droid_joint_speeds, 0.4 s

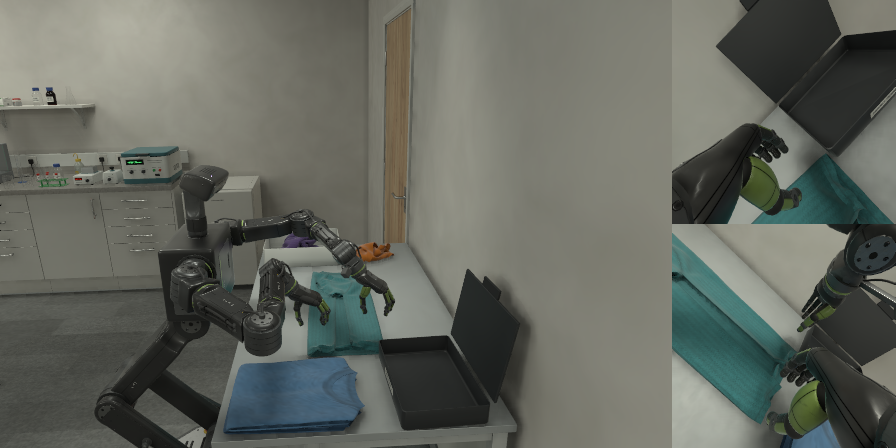R joints 80 46 -80 141 48 -92 81, 384 -110 117, 6 1 -100, 98 17 6, 52, tips 15 13 124, 21 80 125, 4 81 125, -12 81 122, -28 83 109. L joints 98 2 -100 69 68 -65 64, 594 -83 128, 0 0 -100, -98 18 0, 53, tips 15 -13 124, 21 -81 126, 4 -81 125, -13 -81 122, -28 -83 109. Torso joints 348. Base. Camera 426 -1432 852, 3 95 -30, 100 -4 -2

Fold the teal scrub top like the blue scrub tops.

[-0.11, -0.06, -0.20, -0.02, -0.30, 0.01, 0.15, 0.46, 0.000, 0.000, 0.000, 0.000, 0.000, 0.000, 0.000, 0.000, 0.000, 0.000, 0.000, 0.000, 0.000, 0.000, 0.000, -0.21, -0.23, 0.06, -0.31, -0.17, -0.10, 0.16, 0.45, 0.000, 0.000, 0.000, 0.000, 0.000, 0.000, 0.000, 0.000, 0.000, 0.000, 0.000, 0.000, 0.000, 0.000, 0.000, -0.001, 0.000, 0.000, 0.000]
